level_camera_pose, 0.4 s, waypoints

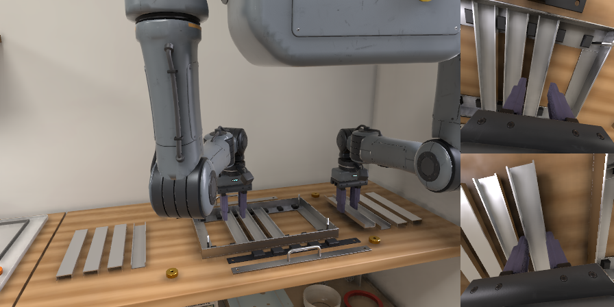R 346 429 945, 0 100 0, -97 0 -24, 33. L -2 403 859, 0 100 0, -97 0 -24, 40. Base. Camera 458, -1 26 97, 100 3 0
R586607486500600500403500476033 L500601465500600500403500476040 B500500500

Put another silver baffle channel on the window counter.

R586608486500600500403500476024 L500603465500600500403500476040
